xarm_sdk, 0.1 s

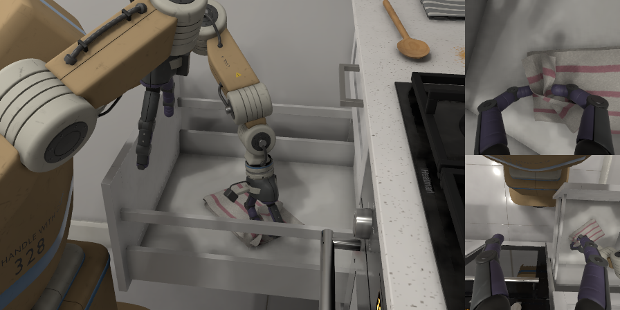R 327 44 834, -12 0 -99, 0 100 0, 126, tips 0 -74 146, 0 74 147. L 479 281 448, 12 -12 -98, -65 74 -17, 26, tips 0 21 130, 0 -21 131. Camera 543 -623 1245, -13 83 -55, 99 15 0
right.set_servo_cartesian([327.0, 43.8, 833.9, -180.0, -6.8, -180.0])
right.set_gripper_position(850)
right.move_thumb(0.0, -74.4, 146.1)
right.move_index(0.0, 73.6, 146.7)
left.set_servo_cartesian([479.3, 280.5, 448.1, -170.0, 0.8, -138.8])
left.set_gripper_position(175)
left.move_thumb(0.0, 21.4, 130.3)
left.move_index(0.0, -21.1, 130.6)

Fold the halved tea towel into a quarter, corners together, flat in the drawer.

right.set_servo_cartesian([327.0, 43.8, 834.0, -180.0, -6.8, -180.0])
left.set_servo_cartesian([481.4, 278.2, 448.4, -170.0, 0.8, -138.8])
left.move_thumb(0.0, 21.2, 130.3)
left.move_index(0.0, -21.3, 130.5)
